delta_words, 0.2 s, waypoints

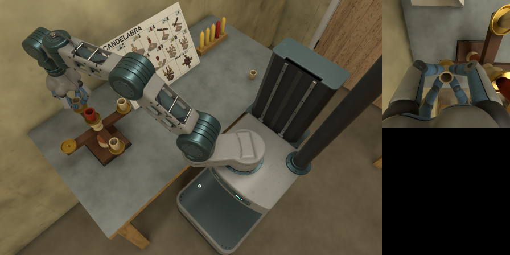R -414 753 565, 0 100 0, 2 0 -100, 22, tips 0 -21 156, 21 0 156, 0 20 156, -20 0 156. Base. Camera 938, 1 86 52, 100 -1 0

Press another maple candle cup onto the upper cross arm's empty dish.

R down 6 near 2 tipaway 0 close 15t500520490i467501478m498467477r533501478 B500500500
